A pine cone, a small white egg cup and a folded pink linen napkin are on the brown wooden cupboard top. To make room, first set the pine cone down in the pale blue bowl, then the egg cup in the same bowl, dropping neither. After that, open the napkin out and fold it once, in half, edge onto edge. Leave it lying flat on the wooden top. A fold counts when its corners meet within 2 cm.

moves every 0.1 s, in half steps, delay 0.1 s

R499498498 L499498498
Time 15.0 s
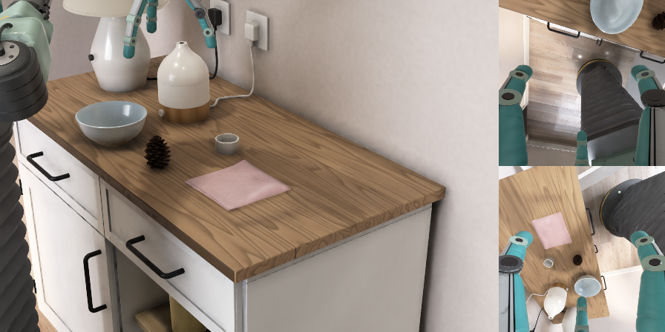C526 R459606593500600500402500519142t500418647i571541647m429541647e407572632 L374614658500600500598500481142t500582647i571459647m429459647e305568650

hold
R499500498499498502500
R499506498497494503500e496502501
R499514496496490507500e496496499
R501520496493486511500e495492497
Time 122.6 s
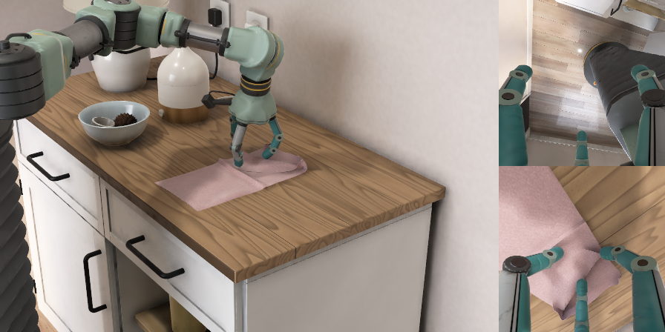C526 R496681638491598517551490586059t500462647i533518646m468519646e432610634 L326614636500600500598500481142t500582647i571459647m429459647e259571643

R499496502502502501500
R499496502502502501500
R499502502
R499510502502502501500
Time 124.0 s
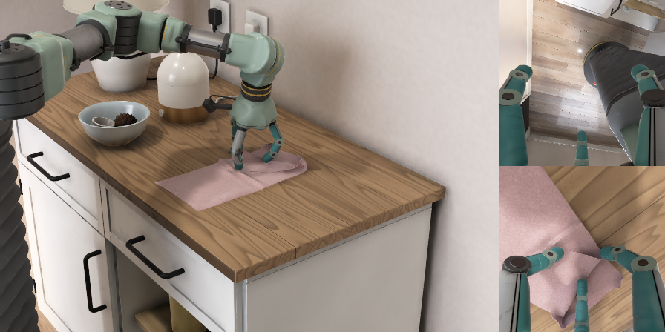C526 R496684639491598518552489584054t500465646i530517646m470517646e433613633 L326614636500600500598500482142t500582647i571459647m429459647e259571643

Rt500510498i488493497m512493497
Rt500504500i496498500m504498500
Ri502501502m498501502
Rt500498501i503502502m497502502
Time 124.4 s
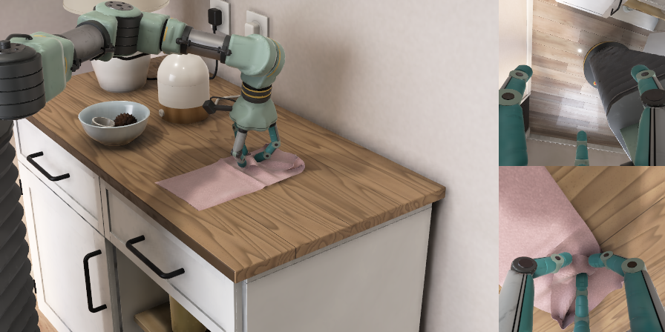C526 R496685639491598518552489585027t500476644i518510643m482510643e433613633 L326614636500600500598500482142t500582647i571459647m429459647e259571643

R501496498t500495502i506504503m494504503
Rt500491503i509505503m491505503
Rt500491502i510506502m490505502
Rt500492502i507504501m492504501
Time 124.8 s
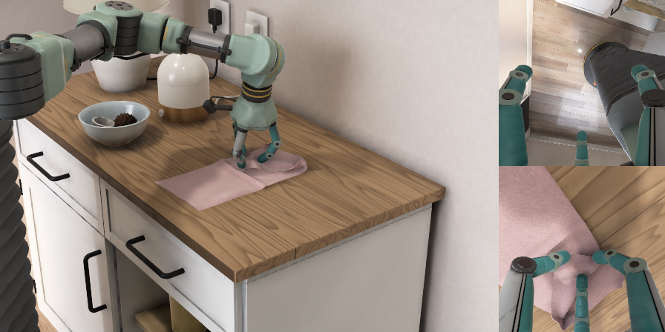C526 R496684639491598518552489585043t500470646i526515646m475515646e433613633 L326614636500600500598500481142t500582647i571459647m429459647e259571643

Rt500493501m494503501
Rt500494501m495503501
Rt500494501
Rt500502500i497498499m502499500
R499502496t500508498i491494497m509495497
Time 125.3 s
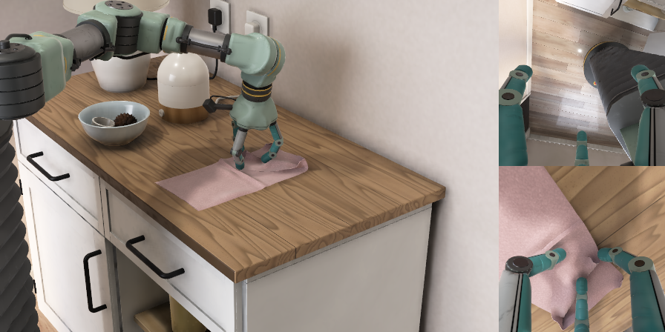C526 R496684639491598518552489584051t500466646i529517646m471517646e433613633 L326614636500600500598500482142t500582647i571459647m429459647e259571643

Rt500513497i485491495m515491495
Rt500512497i485492495m515491495
Rt500506499i493496498m507496498
Ri499499500m502499500
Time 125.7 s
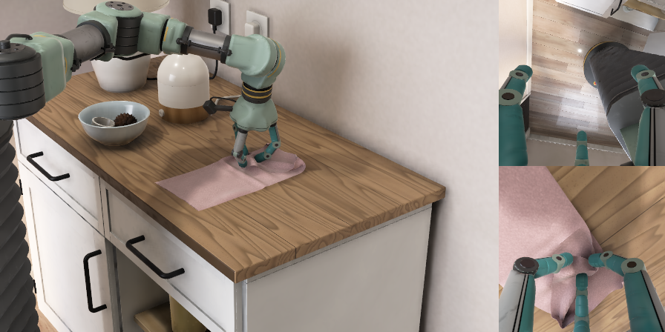C526 R496685639491598518552489585022t500479643i515509642m485509642e433613633 L326614636500600500598500481142t500582647i571459647m429459647e259571643

R501496498t500498501i504502502m496502502
R501496496t500494503i508505504m492505504
Rt500491503i511506504m489506504
Rt500492502i509505503m491505503
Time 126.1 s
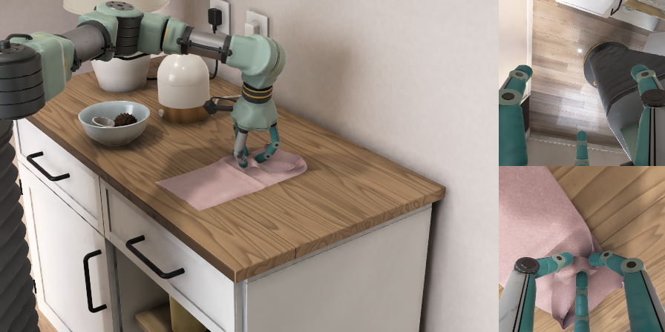C526 R496685638491598518552489585033t500476645i521512645m479512645e433613633 L326614636500600500598500481142t500582647i571459647m429459647e259571643

Rt500492502
R499500498t500493502m496502501
Rt500494501
Rt500498501i499500500m499501501
Rt500503500i495497499m504498499
R499502496t500508498i490494497m510495497
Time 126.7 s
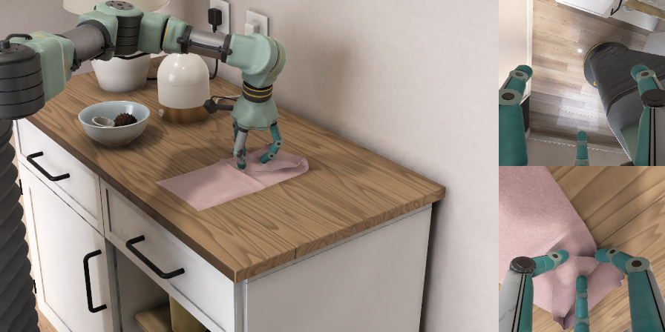C526 R496684638491598518552489584043t500470646i526515646m475515646e433613633 L326614636500600500598500482142t500582647i571459647m429459647e259571643

Rt500512496i486492494m514492494
Ri488493495m512493495
Rt500505499i495497498m505496498
Rt500501501i500500501m500500501
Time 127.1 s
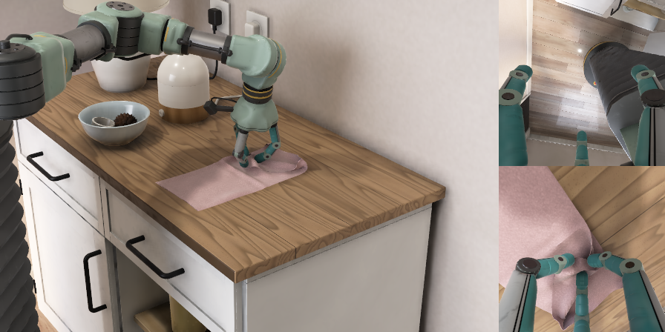C526 R496685638491598518552489585017t500481643i514508642m487508642e434613633 L326614636500600500598500481142t500582647i571459647m429459647e259571643

R499496496t500498502i503502503m497502503
Rt500498502i504502503m497502503
Ri503502503m497502503
R501498498
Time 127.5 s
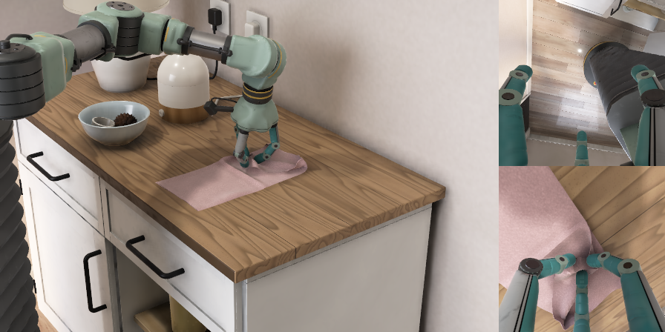C526 R496685638491598518552489584020t500481645i516509645m485509644e434613633 L326614636500600500598500481142t500582647i571459647m429459647e259571643

Rt500499501i502501501m498501501
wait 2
Rt500498501
R499498496t500497501i502501501m498501501
Ri501501501
R502500494i501501501
R501500496t500498501m498501501
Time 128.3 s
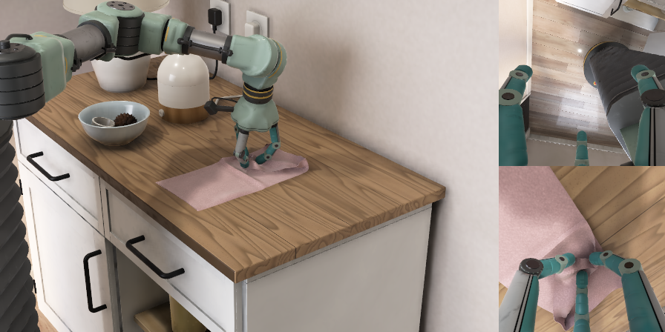C526 R497685638491598518552489584024t500480645i519511646m483510646e434613633 L326614636500600500598500482142t500582647i571459647m429459647e259571643

Rt500499500i498499499m500499500
R499500496t500503499i493496497m505497498
Rt500504498i492495496m507496497
Rt500504499
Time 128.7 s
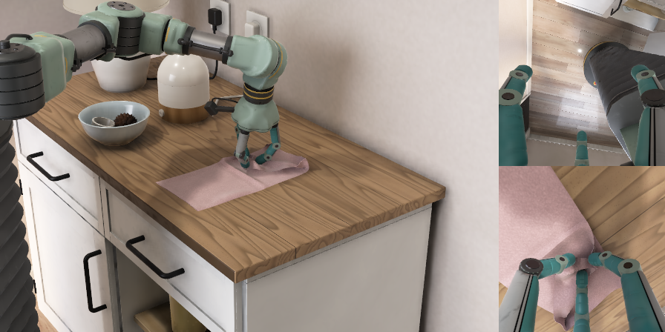C526 R497685637491598518552489584016t500483644i514508644m487508644e434613633 L326614636500600500598500481142t500582647i571459647m429459647e259571643

Ri496498499
Rt500502500
Rm501499500
R501498496t500502500i498499500m502499500
hold
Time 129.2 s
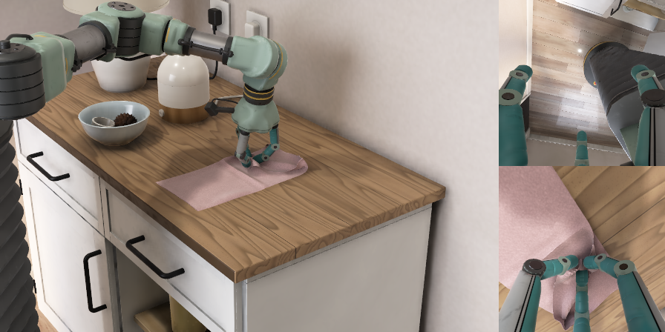C526 R497685637491598518552489584009t500486644i510506643m490506643e434613633 L326614636500600500598500481142t500582647i571459647m429459647e259571643

Rm502499500
R499498496t500502500i498499500m502499500
hold
Rt500502500i498499499
R501498496i498499499m502499499
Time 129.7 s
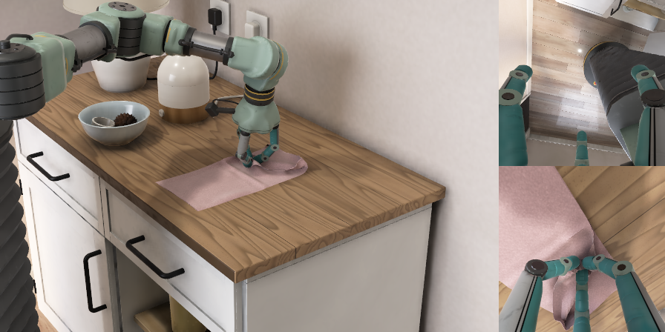C526 R497685636491598518552489585004t500488644i508505644m492505643e434613633 L326614636500600500598500481142t500582647i571459647m429459647e259571643

Rt500502500m502498499
Ri498499499
Rm503498499
R499498498i497499499
R499498496
Rt500502500
Ri497498499
